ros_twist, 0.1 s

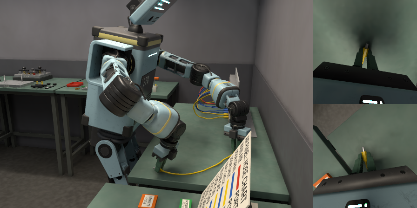R 209 -294 16, -31 14 -94, 38 92 1, 12. L 519 -50 12, 0 1 -100, 86 -50 0, 12. Base. Camera 449 -1335 577, -22 94 -26, 97 23 -1

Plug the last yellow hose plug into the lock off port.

right_twist: {linear: {x: 0.018, y: 0.008, z: 0.068}, angular: {x: 0.00, y: 0.00, z: 0.18}}
right_gripper: {position: 0.000}
left_twist: {linear: {x: -0.010, y: -0.013, z: 0.070}, angular: {x: 0.02, y: 0.02, z: -0.04}}
left_gripper: {position: 0.000}
cmd_vel: {linear: {x: 0.000, y: 0.000}, angular: {z: 0.00}}
